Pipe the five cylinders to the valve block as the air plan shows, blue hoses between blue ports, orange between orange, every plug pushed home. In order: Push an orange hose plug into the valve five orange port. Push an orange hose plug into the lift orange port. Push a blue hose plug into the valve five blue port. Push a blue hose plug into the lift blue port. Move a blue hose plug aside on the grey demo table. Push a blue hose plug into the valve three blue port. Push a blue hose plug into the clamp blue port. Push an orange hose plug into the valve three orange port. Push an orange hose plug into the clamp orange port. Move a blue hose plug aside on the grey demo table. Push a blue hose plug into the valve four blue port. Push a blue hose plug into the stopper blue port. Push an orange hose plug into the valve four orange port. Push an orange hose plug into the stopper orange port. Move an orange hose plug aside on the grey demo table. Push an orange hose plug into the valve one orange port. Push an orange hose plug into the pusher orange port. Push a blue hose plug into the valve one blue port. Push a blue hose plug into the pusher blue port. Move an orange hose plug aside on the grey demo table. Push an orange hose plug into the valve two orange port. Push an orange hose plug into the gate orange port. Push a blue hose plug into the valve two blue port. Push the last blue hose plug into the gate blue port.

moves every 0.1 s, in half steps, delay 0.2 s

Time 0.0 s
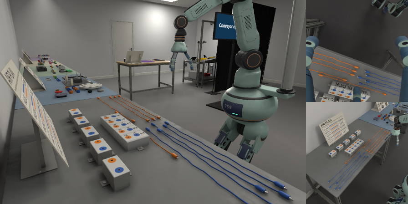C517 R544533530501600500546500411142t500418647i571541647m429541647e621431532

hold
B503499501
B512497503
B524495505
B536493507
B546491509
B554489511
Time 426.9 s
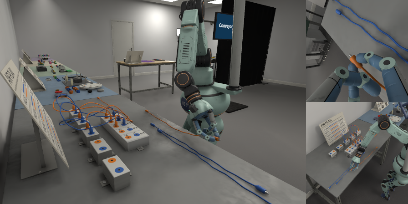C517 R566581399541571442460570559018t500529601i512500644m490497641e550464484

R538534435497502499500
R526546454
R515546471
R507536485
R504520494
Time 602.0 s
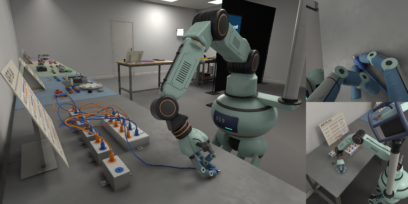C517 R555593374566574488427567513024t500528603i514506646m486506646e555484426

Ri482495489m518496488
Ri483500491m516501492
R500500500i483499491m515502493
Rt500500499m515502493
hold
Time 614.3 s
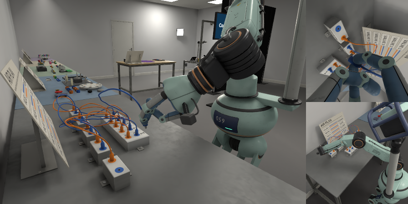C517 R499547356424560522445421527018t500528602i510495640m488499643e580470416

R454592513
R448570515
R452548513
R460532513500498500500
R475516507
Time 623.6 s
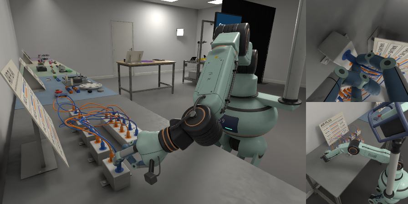C517 R483578360419554523453417530015t500529602i511501643m493503642e569497409

R498530501
hold
R497512503
R496502501
R496502501
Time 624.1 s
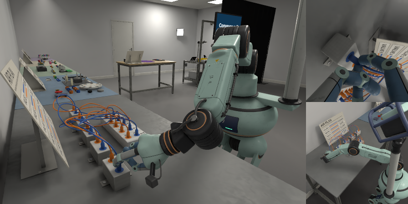C517 R483580360419553523454417530018t500529602i511506643m493506642e569498408

hold
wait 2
Ri510506498m489506500
Rm490506499
Ri510506498m490506498
Rt500500499i508505501m492505502
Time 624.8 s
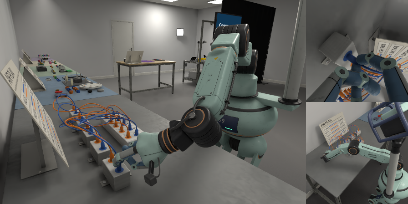C517 R483579360419554523453417530017t500528602i511502642m492503641e569497409

Ri500502504m498502504
Ri494499504m504499504
Rt500500501i493499503m504498503
Ri496500502m503499502
Rm501500502
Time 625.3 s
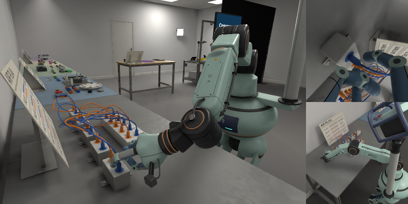C517 R483580360419554523453417530031t500529601i520509644m482510644e569498409

Ri499500501
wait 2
R528482494502496499500
R553456487503490497500
R555424486499490498500
R540402492496494501500
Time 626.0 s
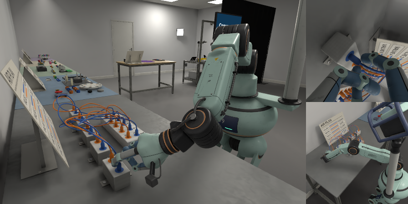C517 R485579359419554522452417529026t500529602i515508646m485509647e570495409

R522386501496496501500
R511384513501494497500
R510398543524484485500
R514420574549474471500
R517452594558466462500
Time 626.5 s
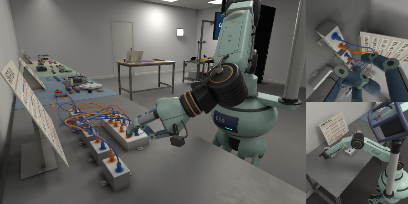C517 R494552358418555515450418526026t500529602i515508646m485509647e577472416

R518478606561464456500
R520490612557462453500
R520492614554458450500
R522492618549456448500
R520492618545454447500
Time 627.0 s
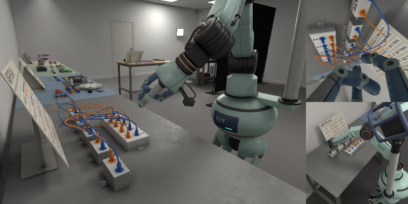C517 R500540383435572523425442469026t500528603i515508646m485509647e580452433

R521492620536452448500
R521494620528452449500
R521492620522452449500
R521492620516454451500
R521494620509454454500
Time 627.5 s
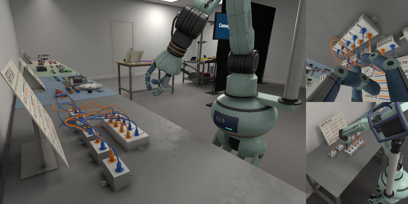C517 R508539415462588528435496424026t500529602i515508646m485509647e583439452

R521494620501454457500
R521492622497454463500
R521492622493456469500
R520492618487460475500
R520494612484466480500
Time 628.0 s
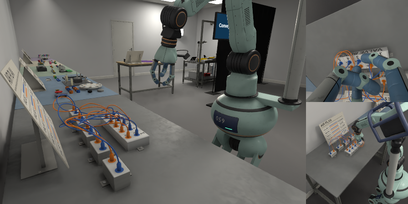C517 R515537447488597521478518404026t500529602i515508646m485509647e589432469

R519494599487470488500
R516494584487476494500
R513496565490482495500
R510498552493486498500
R505500530496492499500
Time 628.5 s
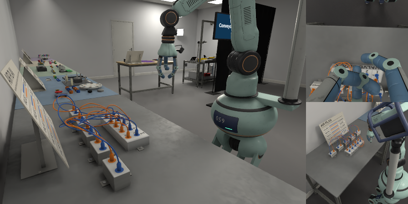C517 R522535475499600504511504401026t500528603i515508646m485509647e597428478

R502500510500496500500
R500500500
hold
Rt500488520i502501500m498501500
Rt500454541i513507500m488507500
